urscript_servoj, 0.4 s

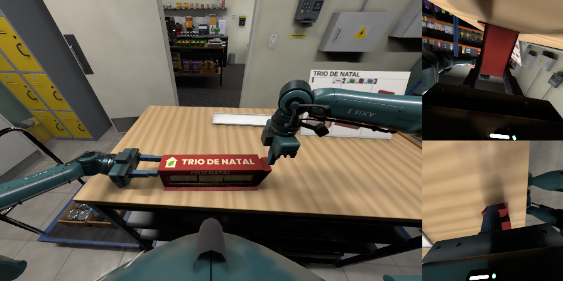R joints 98 49 -94 116 -86 91 -23, 405 -189 105, 1 -4 -100, -100 0 -1, 0. L joints 44 68 -68 98 -13 60 -110, 403 176 81, 0 -100 -6, 100 0 0, 48. Torso joints 410. Base. Head 0 41. Camera 113 0 445, 75 0 -66, 0 -100 0
servoj([1.7134, 0.8527, -1.6451, 2.0214, -1.4930, 1.5909, -0.4085]) # right
rq_move(255) # right
servoj([0.7681, 1.1842, -1.1877, 1.7121, -0.2200, 1.0501, -1.9114]) # left
rq_move(143) # left
set_torso([0.410])
set_base([0.000, 0.000, 0.0000])
set_head([-0.0007, 0.7212])

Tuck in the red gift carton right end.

servoj([1.7076, 0.8282, -1.6453, 2.0157, -1.4895, 1.5886, -0.3980]) # right
servoj([0.7690, 1.1834, -1.1877, 1.7116, -0.2205, 1.0499, -1.9099]) # left
set_base([0.000, 0.000, 0.0001])
